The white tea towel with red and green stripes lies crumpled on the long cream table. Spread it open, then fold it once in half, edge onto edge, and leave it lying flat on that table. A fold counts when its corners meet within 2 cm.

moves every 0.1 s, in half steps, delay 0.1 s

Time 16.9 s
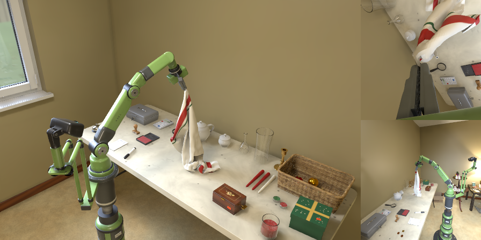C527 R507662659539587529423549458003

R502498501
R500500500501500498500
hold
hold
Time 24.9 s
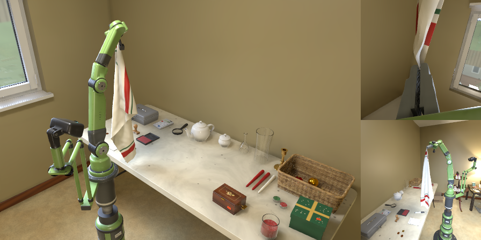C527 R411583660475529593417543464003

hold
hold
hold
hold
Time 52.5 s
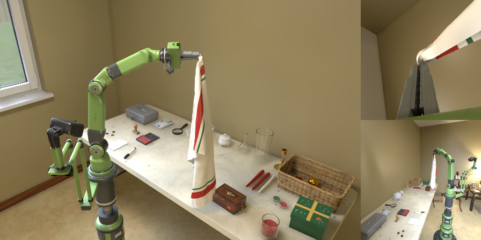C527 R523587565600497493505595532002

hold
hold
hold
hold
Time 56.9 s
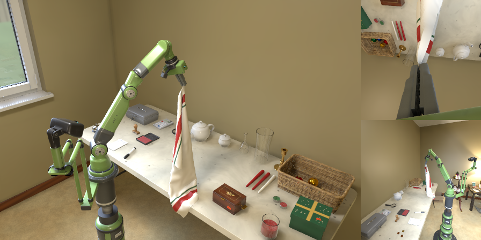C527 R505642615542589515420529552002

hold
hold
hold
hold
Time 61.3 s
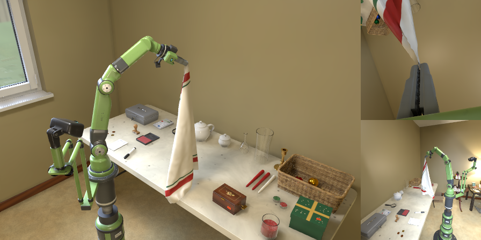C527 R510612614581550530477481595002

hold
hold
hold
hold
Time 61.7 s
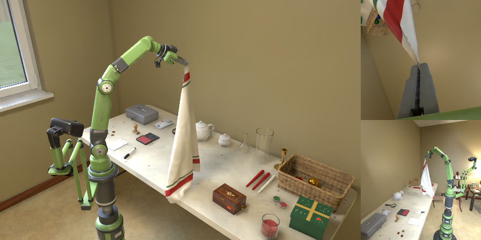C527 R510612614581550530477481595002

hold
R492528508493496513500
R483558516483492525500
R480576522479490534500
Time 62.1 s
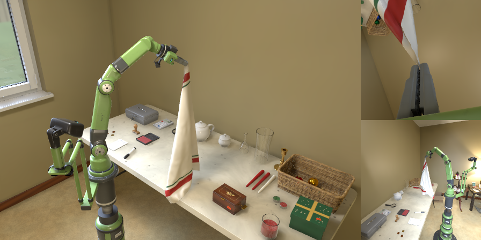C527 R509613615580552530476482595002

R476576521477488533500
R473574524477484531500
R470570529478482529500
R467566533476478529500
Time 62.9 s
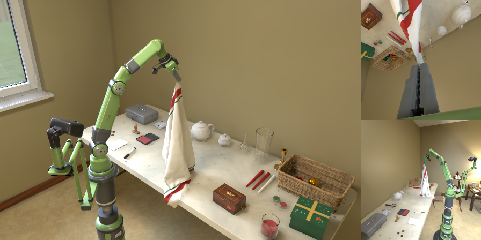C527 R498641626545586522457500590002

R469548531481466516500
R472542528484464514500
R474536528484464512500
R476534527485462511500
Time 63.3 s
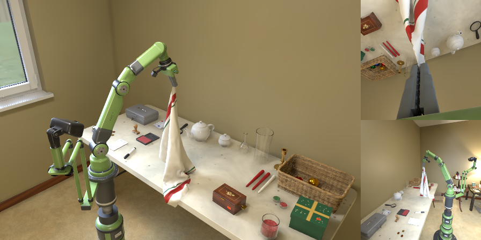C527 R492650632531593518438505578002

R477532525485460509500
R477530523488462507500
R479530524488462507500
R479530524488462507500
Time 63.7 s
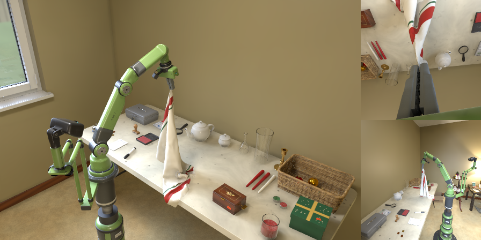C527 R487658638519597515417508556002

R479530524487460509500
R476530523487460509500
R477530519488462507500
R477530517488462507500
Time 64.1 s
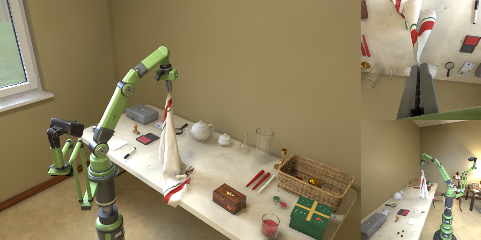C527 R483664642511599510405507530002

R480528513488462507500
R480528513487460509500
R480528511488462507500
R487518509492476506500
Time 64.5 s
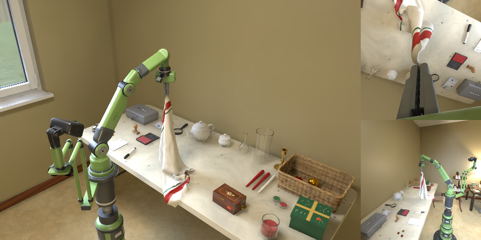C527 R479669645503600504400503504002

hold
hold
hold
hold
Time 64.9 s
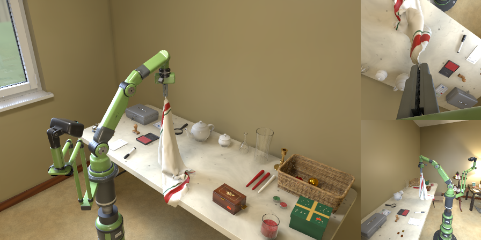C527 R478671646501600501400501496002

hold
hold
hold
hold
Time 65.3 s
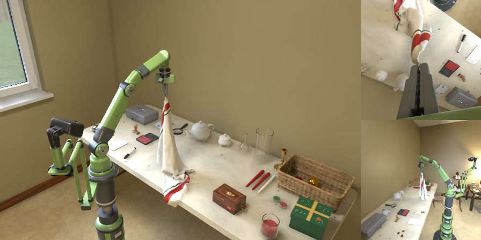C527 R478671646501600501400501497002

hold
hold
hold
hold
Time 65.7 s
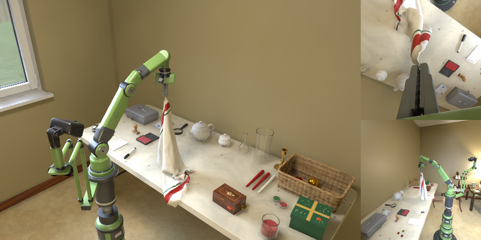C527 R478671646501600502400501497002

hold
hold
hold
hold
hold
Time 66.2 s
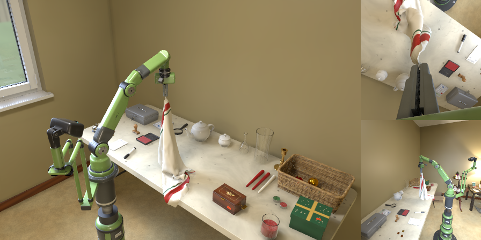C527 R478671646501600502400501497002

hold
hold
hold
R497502503501484498500
R494504509501468498500
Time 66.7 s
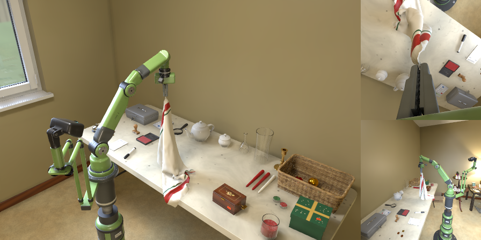C527 R477671646502600502400502493002

R493504513498460499500
R493502513498460499500
R493502511500460500500
R491504510500458500500
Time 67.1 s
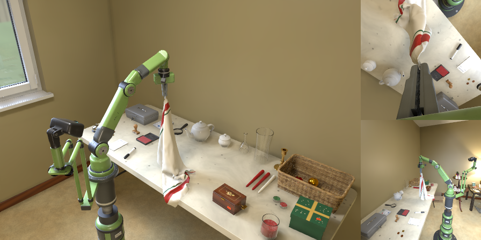C527 R476672649502600502406502466002

R491504510498460499500
R491504510498460499500
R493504511500460500500
R493504511499460502500
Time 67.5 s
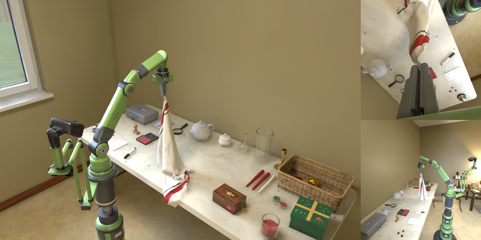C527 R474673651502600501419502442002

R493502511500460500500
R493502511498460499500
R493502513498460499500
R493504511500460500500
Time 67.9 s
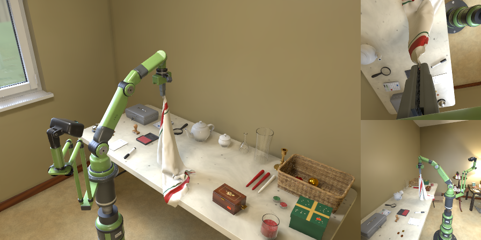C527 R473673653501600501438501422002

R493504511500460500500
R493504511500460500500
R495504511500460500500
R496502509500460500500
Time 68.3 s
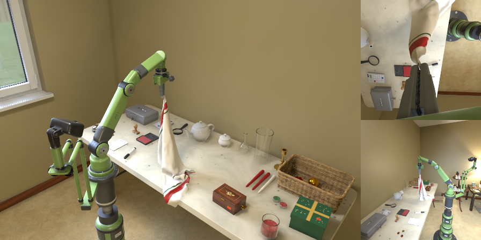C527 R472674655501600501462501407002

R496502509498460499500
R494504509498460499500
R494504509500460500500
R496504509500460500500
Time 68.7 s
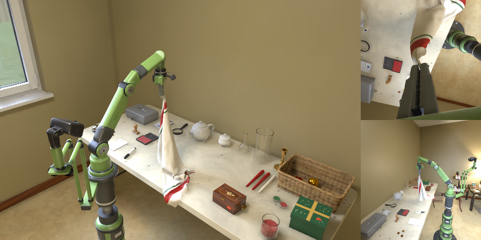C527 R471675657501600501489501401002

R495502511500460500500
R495504511500460500500
R494502509500460500500
R496504509500460500500
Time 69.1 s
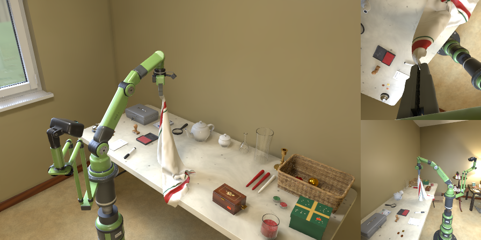C527 R470675659501600501517501401002

R496504509500460500500
R496504509500460500500
R496502509500460500500
R496502509500462500500
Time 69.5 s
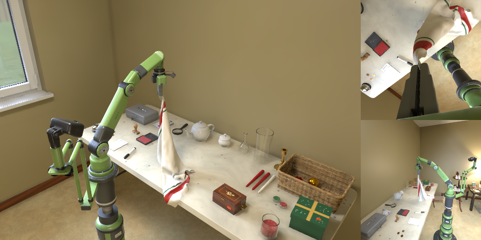C527 R469676660500600501544501410002

R496502507500476500500
hold
hold
hold
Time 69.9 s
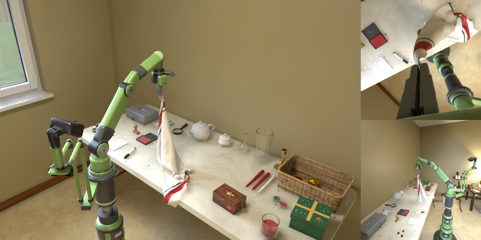C527 R468676661500600501553501415002

hold
hold
hold
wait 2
R478500498500490500500
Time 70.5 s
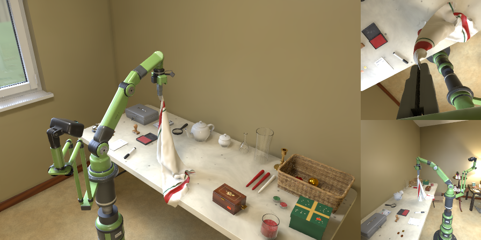C527 R468676661500600501553501415002

R453502498500480500500
R438502498500474500500
R440504499498474499500
R441502497498474499500
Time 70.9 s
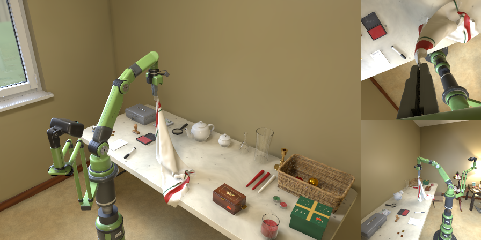C527 R458677661500600500565500424002

R439502496500474500500
R437502496500474500500
R438502498500476500500
R438502498500476500500
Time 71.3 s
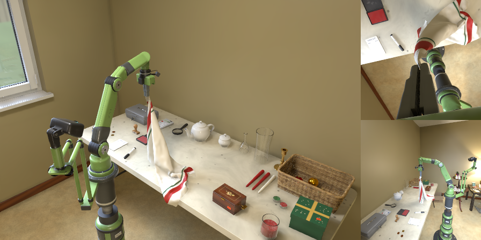C527 R446677660501600500577500437002

R445500498499476502500
R463500499499484502500
hold
hold
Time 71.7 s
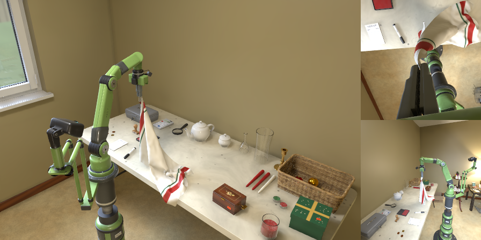C527 R438678660500600500584500446002

hold
hold
hold
hold
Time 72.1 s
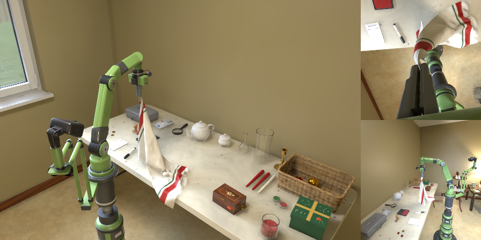C527 R438677660500600500584500446002

hold
hold
hold
hold
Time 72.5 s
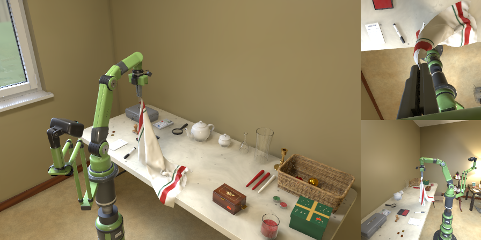C527 R438678660500600500584500446002

hold
hold
hold
hold
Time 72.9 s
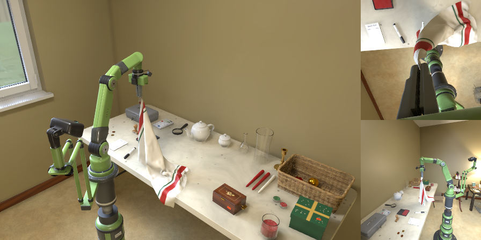C527 R438678660500600500584500446002

hold
hold
hold
hold
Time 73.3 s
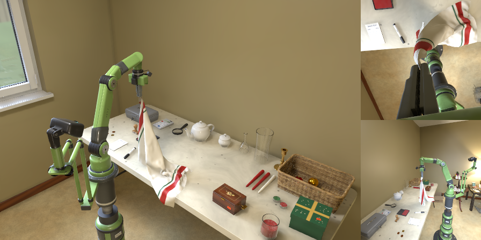C527 R438678660500600500584500446002

hold
hold
hold
R502528501500496500500
R508556500500494500500
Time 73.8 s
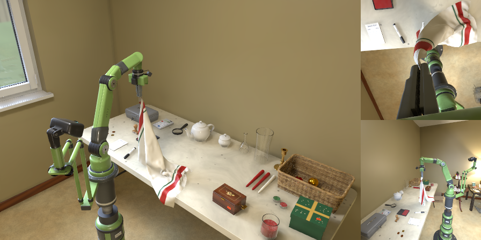C527 R438678660500600500584500446002

R519572497
R534570495
R551566493500504500500
R564564492500510500500
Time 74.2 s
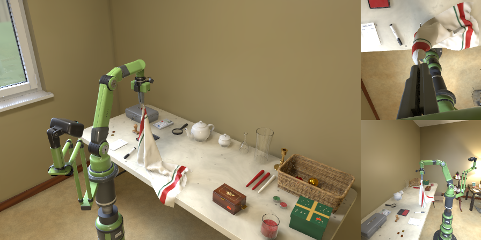C527 R443692660500600500585500448002

R571562490501514498500
R571562490501516498500
R572562492500522500500
R577564497500530500500
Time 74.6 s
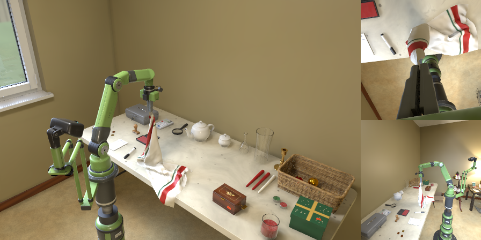C527 R457704658500600500580500439002

R576564501501536498500
R572562502501540498500
R570560502501540498500
R572558502500540500500
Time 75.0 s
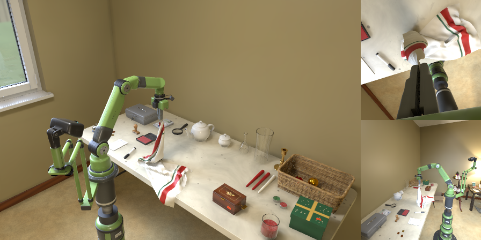C527 R470715658500600500565500424002

R572558502500540500500
R566554501501538498500
R543536501501524498500
hold
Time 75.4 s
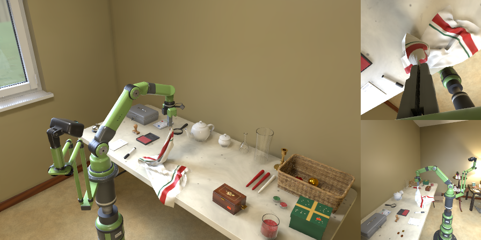C527 R485728658500600500539500408002

hold
hold
R500500500
hold
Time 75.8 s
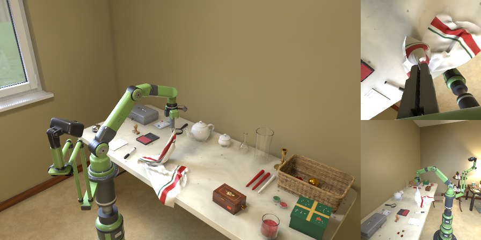C527 R486729658500600500538500407002

hold
hold
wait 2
R502506509500516500500
R506512516500532500500
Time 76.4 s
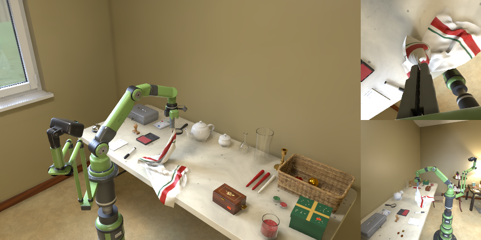C527 R486729658500600500537500407002

R507516520500540500500
R509514521500542500500
R507514520500542500500
R507514520500540500500
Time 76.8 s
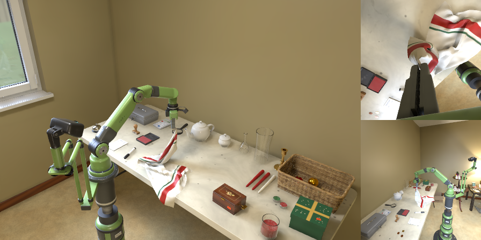C527 R487732662500600500511500401002

R507514522500540500500
R507514522500540500500
R507514522501540498500
R507512520502540499500
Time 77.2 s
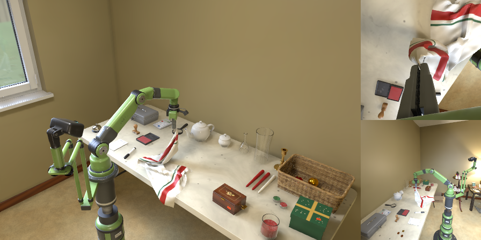C527 R489735667500600499480499402002

R507514520502540501500
R507514520500540500500
R505516522500540500500
R504514524502540499500
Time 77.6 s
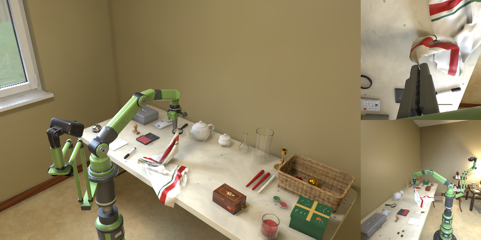C527 R490737671500600500453500412002

R504514524502540501500
R504516526502540501500
R504516526502540499500
R501518527504540499500
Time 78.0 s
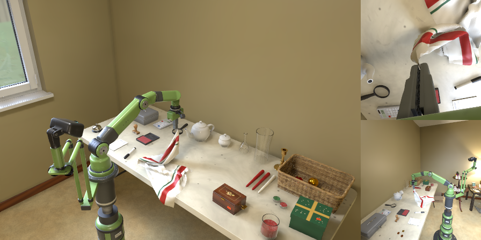C527 R491741676500600501431501428002

R499518529506540500500
R498520531506540500500
R498518532506540500500
R498520532506540500500
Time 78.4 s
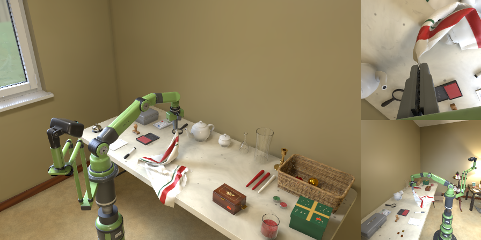C527 R491744681501600504415503447002

R498520532506540500500
R497520534506540500500
R499518535506540500500
R499520535506538500500
